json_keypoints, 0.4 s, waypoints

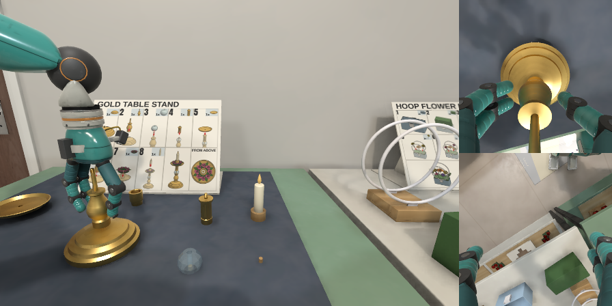R 424 -302 313, 0 0 -100, 0 100 0, 126, tips 0 -75 146, 12 74 147, -12 74 147. L 371 446 92, 0 0 -100, 13 -99 0, 54, tips 0 36 145, 12 -35 146, -12 -35 147. Base. Camera 188 49 293, 82 50 -26, 52 -85 0
{"right": {"points": [423.4, -302.6, 432.8, 423.6, -375.4, 312.6, 423.7, -229.3, 312.9], "thumb": [0.0, -74.9, 145.6], "index": [11.5, 73.7, 146.7], "middle": [-11.5, 73.7, 146.7]}, "left": {"points": [371.7, 446.0, 212.3, 376.1, 409.3, 92.3, 366.7, 482.5, 92.3], "thumb": [0.0, 36.1, 145.1], "index": [11.5, -34.9, 146.4], "middle": [-11.5, -35.0, 146.6]}, "base": [0.0, 0.0, 0.000]}

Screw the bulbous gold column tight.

{"right": {"points": [423.4, -302.5, 432.7, 423.7, -375.3, 312.6, 423.7, -229.2, 312.9]}, "left": {"points": [372.7, 446.5, 212.3, 394.3, 428.3, 92.3, 350.4, 464.4, 92.3], "thumb": [0.0, 28.9, 145.2], "index": [11.5, -29.1, 146.5], "middle": [-11.5, -28.1, 146.7]}, "base": [-0.2, 0.2, 0.000]}
